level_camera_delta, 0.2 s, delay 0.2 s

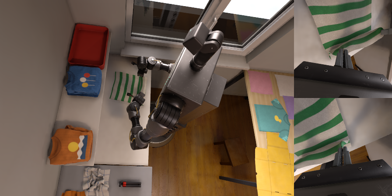R 152 1339 690, 15 99 -2, 30 -3 95, 4. L 123 1337 482, 8 89 44, 57 -41 71, 4. Base. Camera 1434, 13 93 33, 99 -14 0

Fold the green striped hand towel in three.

R480513503500504489502 L481514503493497485496 B500500500
